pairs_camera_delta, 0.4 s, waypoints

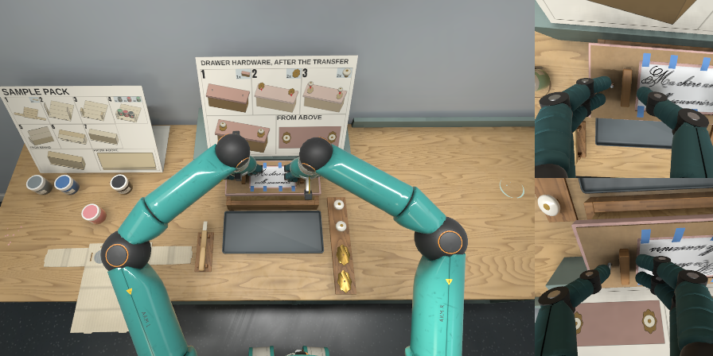R 102 -8 882, -1 18 98, -100 2 -1, 29, tips 0 -25 146, 12 22 147, -12 21 147. L -73 -15 878, 0 18 98, 100 -2 1, 33, tips 0 24 145, 12 -22 147, -12 -29 147. Base. Camera 956, 0 -42 -91

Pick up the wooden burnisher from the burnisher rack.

R: position x=+1 y=-9 z=-30 rotation rx=-0.7 ry=-3.8 rz=+7.6 grip=+11 thumb thumb_x=+0 thumb_y=-4 thumb_z=+0 index index_x=+0 index_y=+7 index_z=+0 middle middle_x=+0 middle_y=+6 middle_z=+0 | L: position x=-39 y=+53 z=-38 rotation rx=+0.1 ry=+0.2 rz=+0.3 grip=+5 thumb thumb_x=+0 thumb_y=+3 thumb_z=+0 index index_x=+0 index_y=-4 index_z=+0 middle middle_x=+0 middle_y=+2 middle_z=-1 | base forward=+0 left=+0 turn_left=+0.0
